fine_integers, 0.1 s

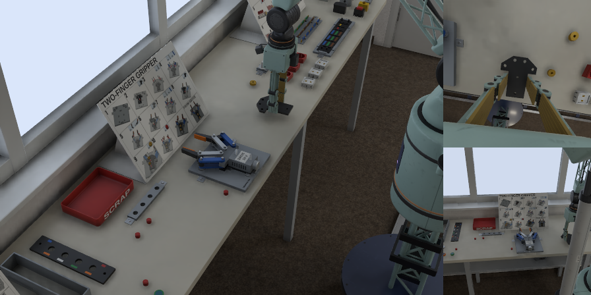R 606 -60 866, 0 0 -100, 5 -100 0, 55. Base. Camera -1 1554 2105, 35 -68 -65, -89 -46 0
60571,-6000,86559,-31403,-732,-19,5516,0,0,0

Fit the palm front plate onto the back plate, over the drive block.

60536,-114,87477,-31420,-576,-41,4562,-5,-8,2
